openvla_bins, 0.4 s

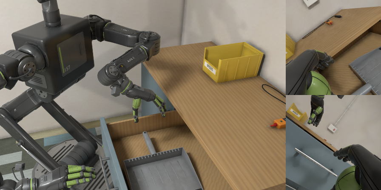R -202 289 887, 71 43 56, 64 -73 -24, 96, tips 15 -12 123, 21 106 124, 4 106 125, -13 107 122, -28 104 102. L 26 81 1018, 22 88 43, -97 23 3, 88, tips 15 5 124, 21 -99 125, 4 -98 125, -13 -99 122, -28 -98 106. Camera 814, 0 -83 -55

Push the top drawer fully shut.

128 128 128 128 128 128 255 128 128 128 128 128 128 128 128 128 128 128 128 128 128 128 140 86 134 134 143 143 255 128 131 128 128 125 128 128 124 128 128 124 128 128 126 127
